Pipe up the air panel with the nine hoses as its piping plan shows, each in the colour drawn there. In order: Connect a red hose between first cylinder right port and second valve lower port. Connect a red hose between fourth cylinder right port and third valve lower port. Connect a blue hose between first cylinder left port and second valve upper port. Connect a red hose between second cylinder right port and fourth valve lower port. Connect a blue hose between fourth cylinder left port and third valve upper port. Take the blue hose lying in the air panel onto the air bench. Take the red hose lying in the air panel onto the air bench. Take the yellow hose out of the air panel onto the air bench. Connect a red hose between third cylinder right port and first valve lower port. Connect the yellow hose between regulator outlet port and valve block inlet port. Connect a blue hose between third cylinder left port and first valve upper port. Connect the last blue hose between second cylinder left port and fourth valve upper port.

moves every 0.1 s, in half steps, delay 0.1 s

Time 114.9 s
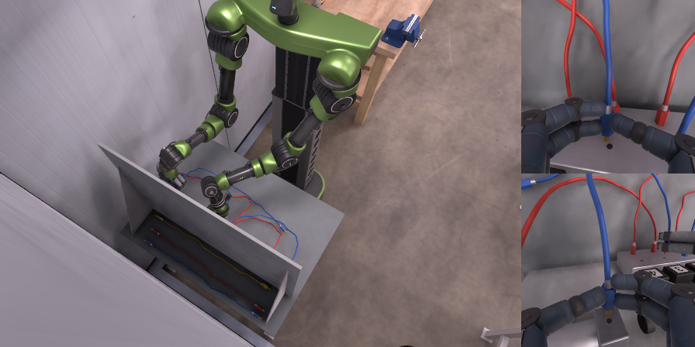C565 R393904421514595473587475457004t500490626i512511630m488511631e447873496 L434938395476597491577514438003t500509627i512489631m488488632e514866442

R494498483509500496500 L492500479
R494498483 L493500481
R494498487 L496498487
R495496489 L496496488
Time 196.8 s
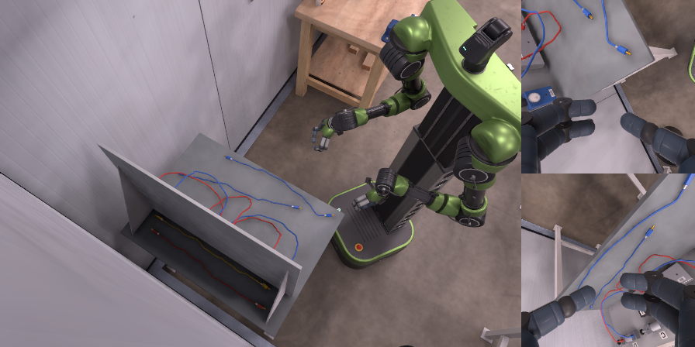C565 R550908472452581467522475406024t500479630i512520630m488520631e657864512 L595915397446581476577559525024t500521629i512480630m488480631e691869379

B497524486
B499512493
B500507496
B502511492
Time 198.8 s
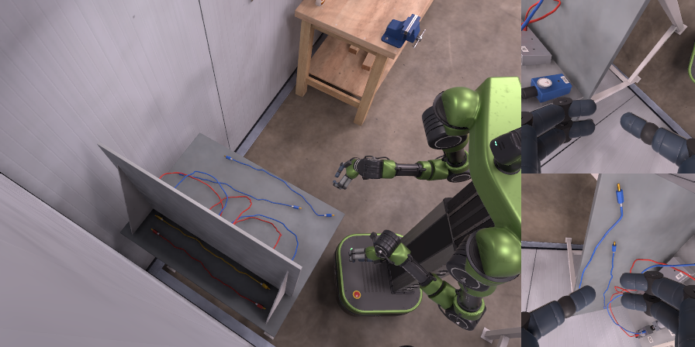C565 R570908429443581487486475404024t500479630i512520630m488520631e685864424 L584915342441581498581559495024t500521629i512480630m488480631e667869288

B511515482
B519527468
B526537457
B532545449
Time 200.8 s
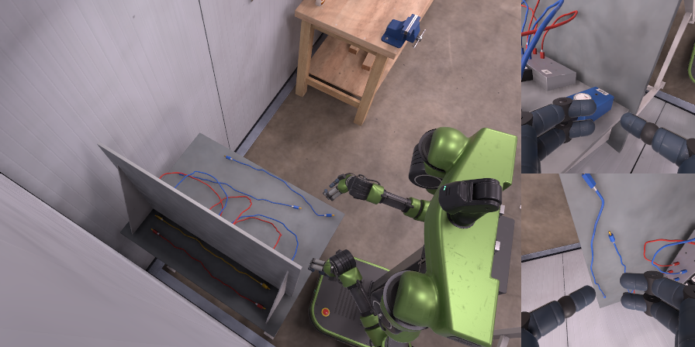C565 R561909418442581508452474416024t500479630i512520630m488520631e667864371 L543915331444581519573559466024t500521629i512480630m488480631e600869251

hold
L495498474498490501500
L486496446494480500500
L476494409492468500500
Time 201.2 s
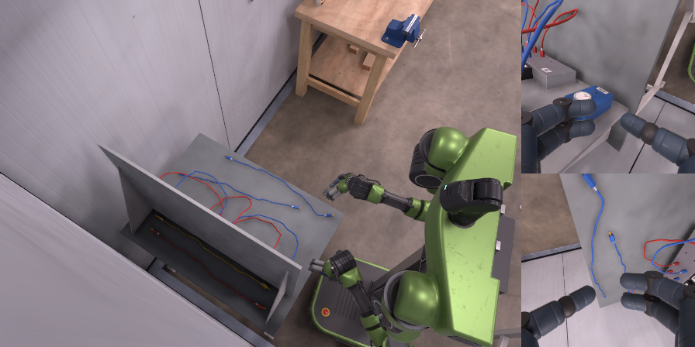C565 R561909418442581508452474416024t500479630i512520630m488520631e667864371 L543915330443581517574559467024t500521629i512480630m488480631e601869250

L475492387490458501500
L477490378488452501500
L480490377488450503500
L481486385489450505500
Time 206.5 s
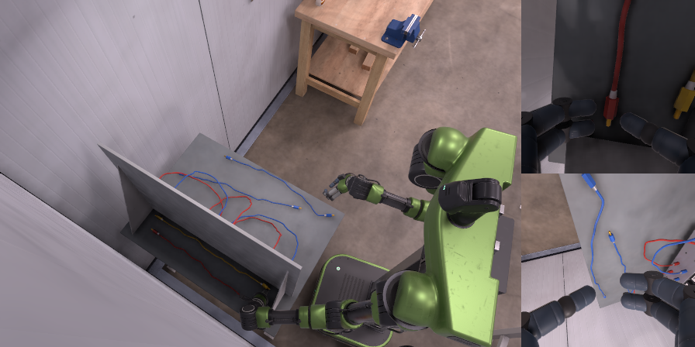C565 R561909418442581508452474416024t500479630i512520630m488520631e667864371 L484957300501600501541499591024t500521629i512480630m488480631e558872282

L505520505
L505522503
L504520501
L502518499
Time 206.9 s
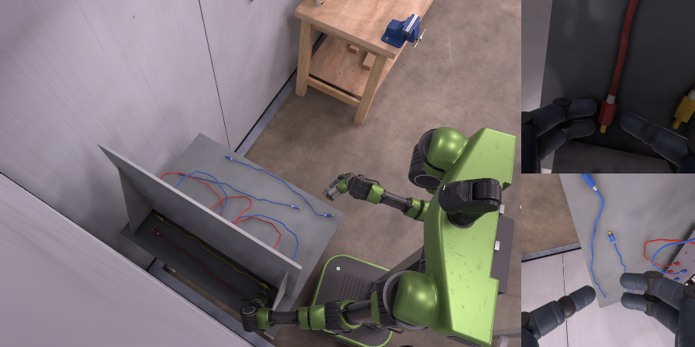C565 R561909418442581508452474416024t500479630i512520630m488520631e667864371 L485960301502600503535497594024t500521629i512480630m488480631e557872282

L502512499
hold
hold
hold
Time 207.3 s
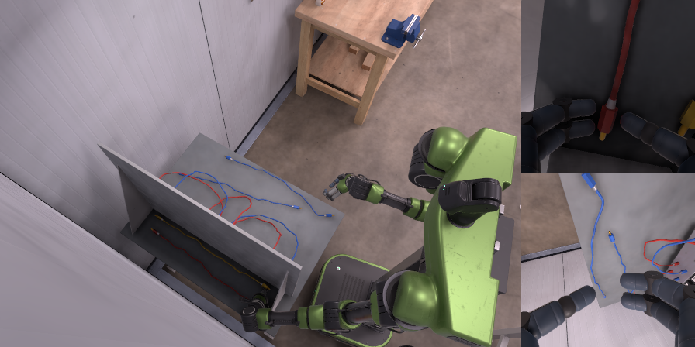C565 R561909418442581508452474416024t500479630i512520630m488520631e667864371 L485962301502600503535496594024t500521629i512480630m488480631e557872282

hold
L502504499t500495500i500505500m500505500
L502510499
L502514499i500505500m500505500
L504516499t500496500i500504500m500505500
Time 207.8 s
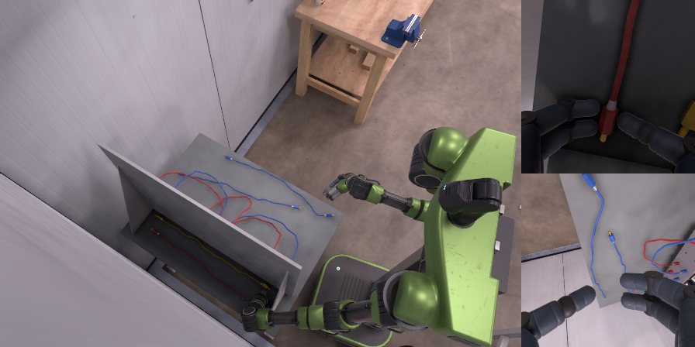C565 R561909418442581508452474416024t500479630i512520630m488520631e667864371 L485962301502600503535496594016t500517629i512484630m488484630e556872282

L504516499t500496501i500504501m500502501
Lt500501501i500504501m500499501
Lt500501501i500499501m500500501
Lt500493496i500505497m500506497
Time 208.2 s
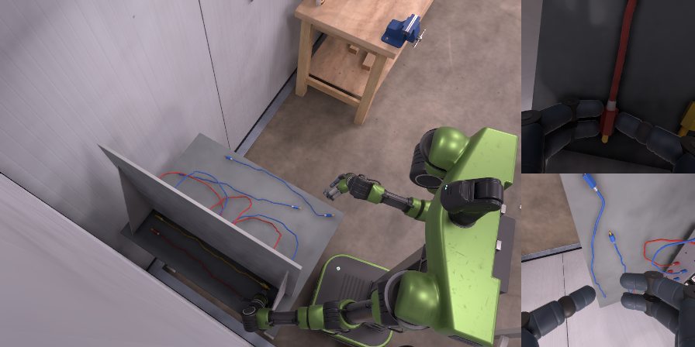C565 R561909418442581508452474416024t500479630i512520630m488520631e667864371 L485962301501600503535497594012t500515628i512487630m488485630e556872282

L504514499t500485490i500511494m500512494
L504510499t500479485i500516491m500517491
L504506499t500481487
L504502499t500482488i500514493m500515493
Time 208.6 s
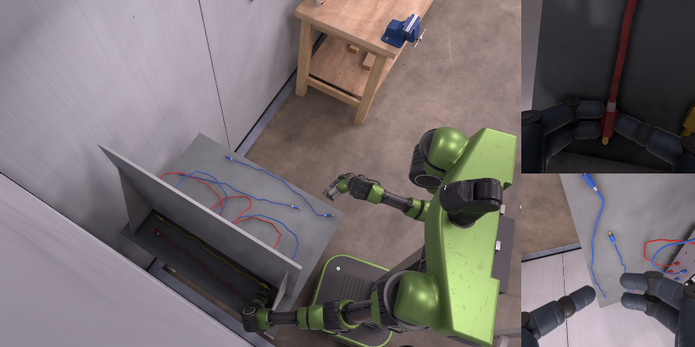C565 R561909418442581508452474416024t500479630i512520630m488520631e667864371 L485963301501600503535497594008t500513626i512488628m488487628e556872282

L504498499
L504492499
L504486499
L502478499
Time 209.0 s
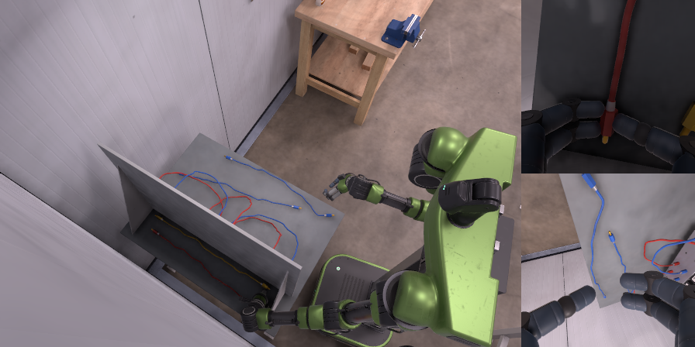C565 R561909418442581508452474416024t500479630i512520630m488520631e667864371 L485963301502600503535497594008t500512625i512488629m488487629e556872282

L502468501t500484490i500516491m500517491
L502460501i500517490
L502454501
L502452499
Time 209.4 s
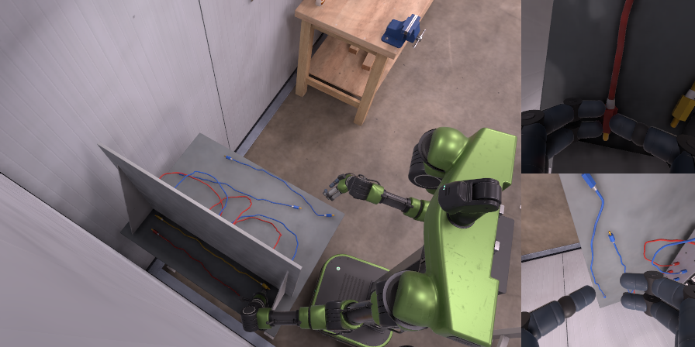C565 R561909418442581508452474416024t500479630i512520630m488520631e667864371 L485958301502600503535497594004t500510625i512489630m488488629e558872282

L502462499
hold
hold
L502496499
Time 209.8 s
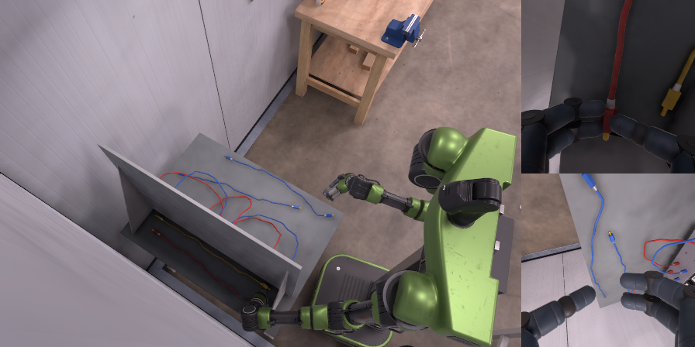C565 R561909418442581508452474416024t500479630i512520630m488520631e667864371 L485952301502600503535497594004t500510625i512489630m488489630e561873282

hold
Lt500485491i500517487m500516489
L500496500
L494484502499500504500
L486466504498502509500
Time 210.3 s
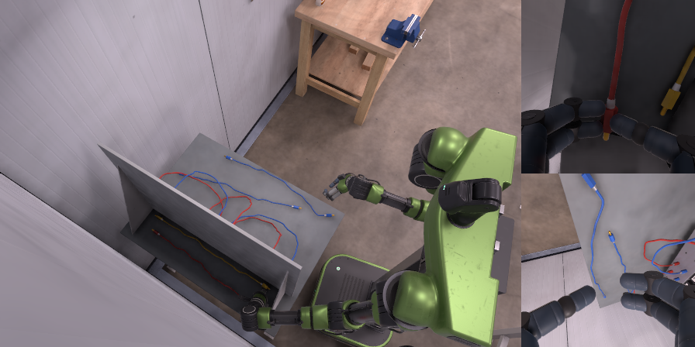C565 R561909418442581508452474416024t500479630i512520630m488520631e667864371 L485952301502600503535497594004t500510626i512489630m488489630e560873282

L476442504497504513500
L467422507496506517500
L459404511497506519500
L458394513497506521500
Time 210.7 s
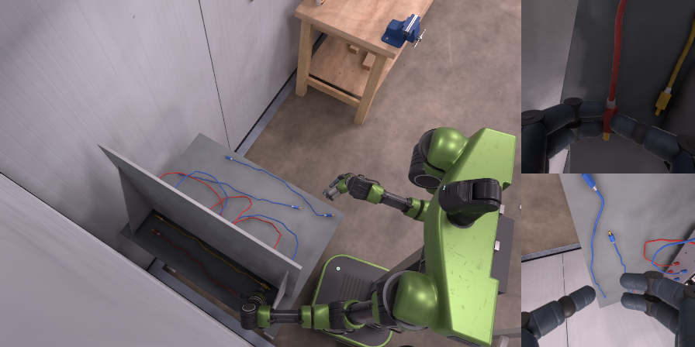C565 R561909418442581508452474416024t500479630i512520630m488520631e667864371 L481945301496600502537500593005t500511626i512489630m488488630e562873283

L455382516498506523500
L455374518498508525500t500485492
L454366520499508527500
L456362520499506529500
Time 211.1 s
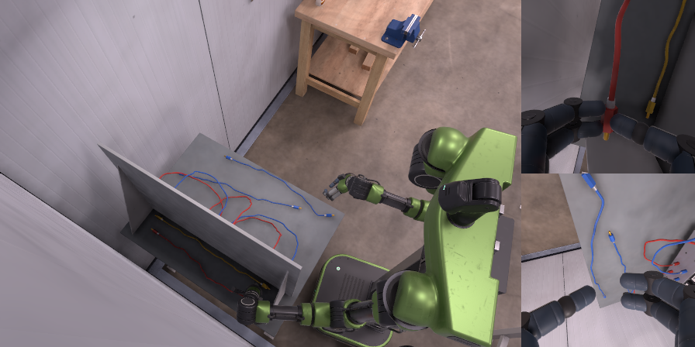C565 R561909418442581508452474416024t500479630i512520630m488520631e667864371 L473927304484599500540506592005t500511626i512489630m488488630e562873283

L455360518499504529500
L456358515500504531500
L460358512502502531500
L461356510502502531500
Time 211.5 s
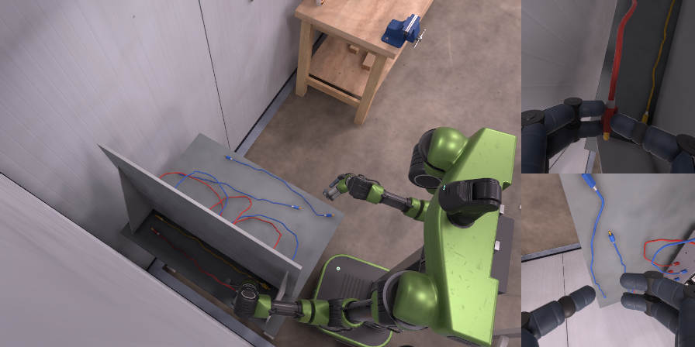C565 R561909418442581508452474416024t500479630i512520630m488520631e667864371 L465902307466594501541514590005t500511626i512489630m488488630e558872284

L465356509502502531500
L467356509502502532500
L469354508502500532500i500518486m500517488
L471358508504500532500
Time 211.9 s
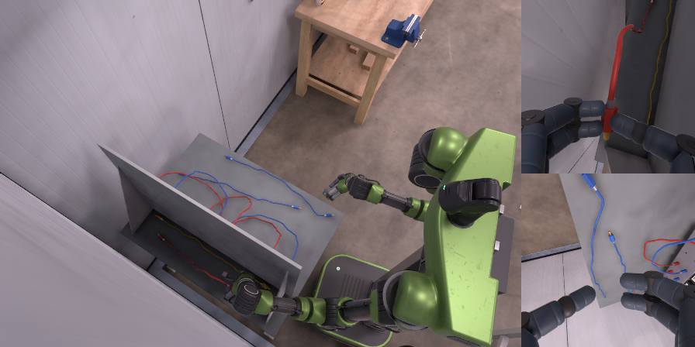C565 R561909418442581508452474416024t500479630i512520630m488520631e667864371 L459882308453588502539519590005t500511627i512489630m488488630e554871285

L477376506504500530500
L483398505504500524500
L488416503503500520500
L490424503503498518500
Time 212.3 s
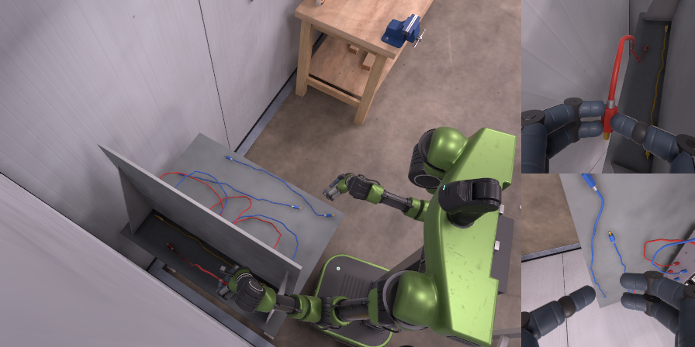C565 R561909418442581508452474416024t500479630i512520630m488520631e667864371 L454860310438578504535524591005t500511627i512489630m488488630e546868286

L494432502503498518500t500486492m500517487
L496440501504500515500
L496446499504500514500
L496448499504500514500
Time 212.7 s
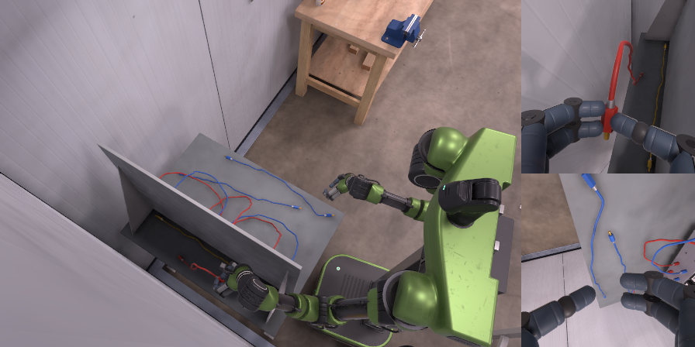C565 R561909418442581508452474416024t500479630i512520630m488520631e667864371 L452850310432573504533525591005t500511627i512489630m488488630e544867286

L496450499501500512500
L496450499501500512500
L498450499501500512500
L499450498503498512500
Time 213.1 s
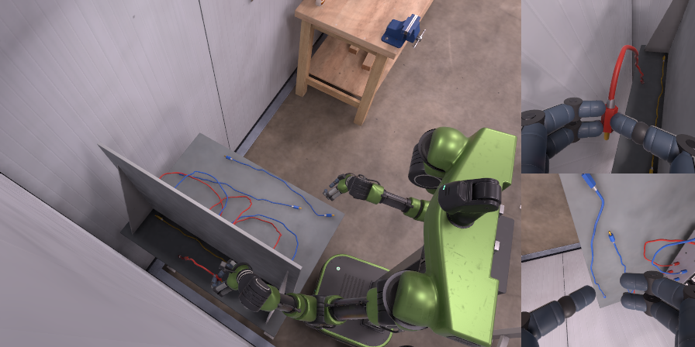C565 R561909418442581508452474416024t500479630i512520630m488520631e667864371 L451842310427568505531526591005t500511627i512489630m488488630e541866286

L499450496504498514500
L499448496504498514500
L499448496504500514500
L499448496503500512500t500487493i500518485
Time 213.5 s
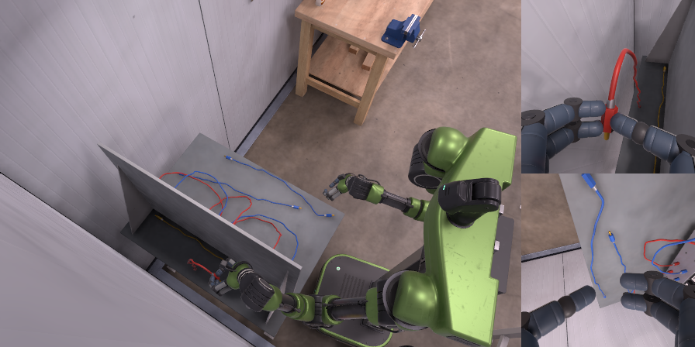C565 R561909418442581508452474416024t500479630i512520630m488520631e667864371 L450833310422562506528527592005t500511627i512489630m488488630e538864286

L499442496502500514500
L500434494502500516500
L500428494503500518500
L502422491503500520500
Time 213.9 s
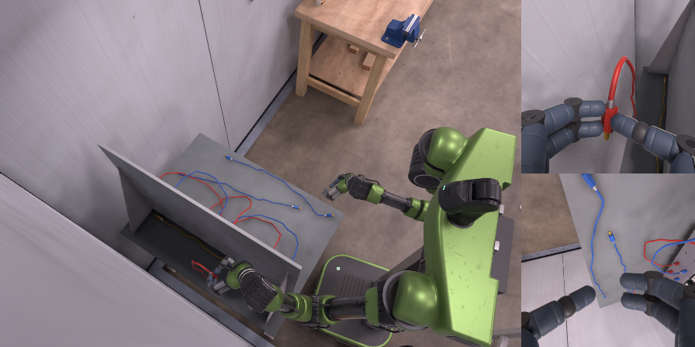C565 R561909418442581508452474416024t500479630i512520630m488520631e667864371 L449824309418556506526528592005t500511627i512489630m488488630e534861286

L502402491504498524500
L505382488504498530500
L507364486505498534500
L511356485504498538500
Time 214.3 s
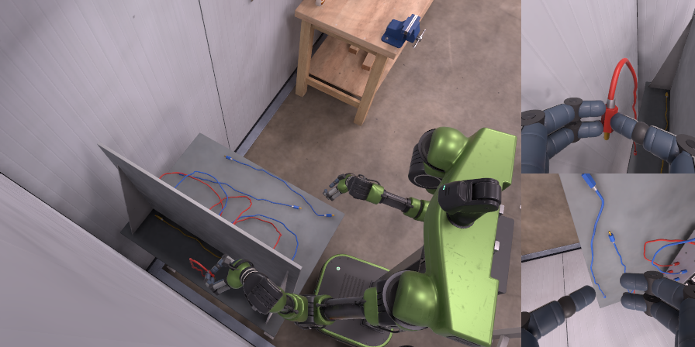C565 R561909418442581508452474416024t500479630i512520630m488520631e667864371 L449808307411545507522529593005t500511627i512489630m488488630e527857285

L513352486504498538500
L517352487504498538500t500487494i500518484m500517486
L520352491504498538500
L525354492506498538500
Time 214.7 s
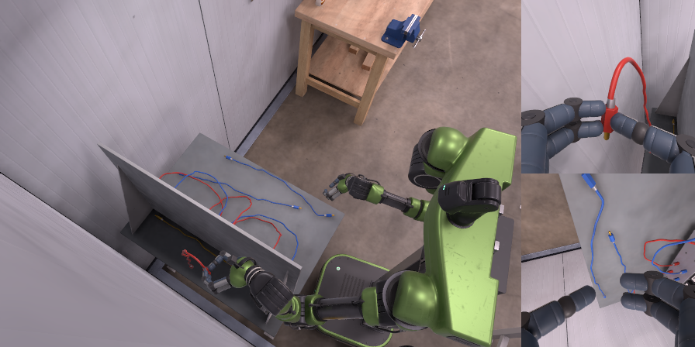C565 R561909418442581508452474416024t500479630i512520630m488520631e667864371 L450788305404528507516531594005t500511627i512489630m488488630e520850285

L527354491506496538500
L530354490506496538500
L532354490506496538500
L537358490506496538500
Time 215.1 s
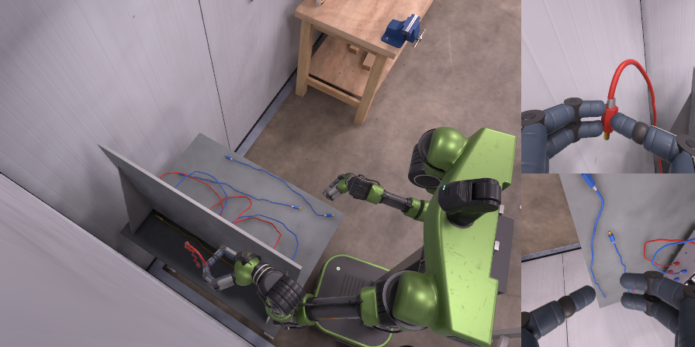C565 R561909418442581508452474416024t500479630i512520630m488520631e667864371 L453764304400508505508531595005t500511627i512489630m488489630e510840284

L537368490507496535500
L537382490506496531500
L531404492505496526500
L525428493503498520500
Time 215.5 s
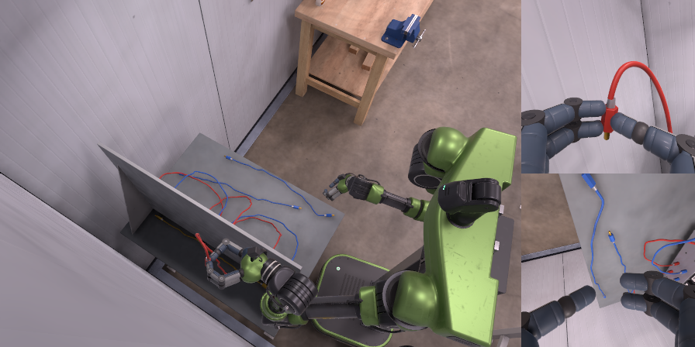C565 R561909418442581508452474416024t500479630i512520630m488520631e667864371 L459740302401487503499528596005t500511627i512489630m488489630e501826284

L518456497
L512476499
hold
hold
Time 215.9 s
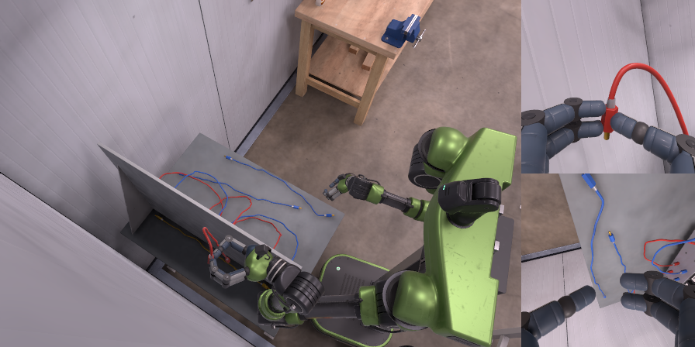C565 R561909418442581508452474416024t500479630i512520630m488520631e667864371 L461733302402481502497527596005t500511627i512489630m488489630e500823284

L504498499
Lt500488495i500519484m500518485
hold
hold
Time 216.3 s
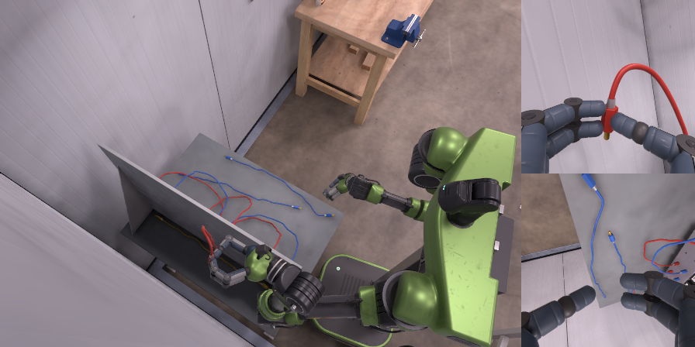C565 R561909418442581508452474416024t500479630i512520630m488520631e667864371 L461733302402481502497527596005t500511627i512489630m488489630e500823284

hold
hold
hold
hold
